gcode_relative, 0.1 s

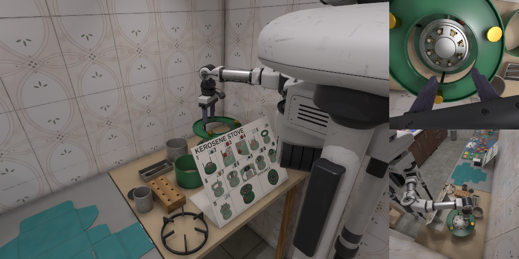R 797 -170 224, 0 0 -100, -35 94 0, 60. Base. Camera 21 462 671, 73 -51 -45, -59 -80 -5

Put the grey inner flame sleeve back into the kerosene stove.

G91 G1 X-3.4 Y2.9 Z7.3 A0.0 B0.1 C2.7 S85.3
